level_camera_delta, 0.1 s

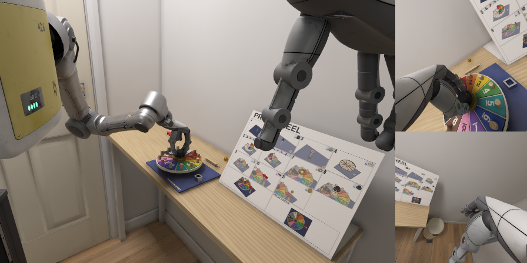R 124 81 212, 0 100 0, 99 0 16, 104, tips 9 -10 133, 25 112 135, 7 113 135, -11 113 131. L -50 438 865, 0 100 -1, -73 0 -69, 28, tips 15 -28 134, 26 -71 136, 7 -74 136, -11 -44 71. Base. Camera 519, 2 38 93, 100 -5 0

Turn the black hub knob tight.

R499499501500500500500 L499501501501501501482t501496500i500503500m500501500r500500500 B500500500
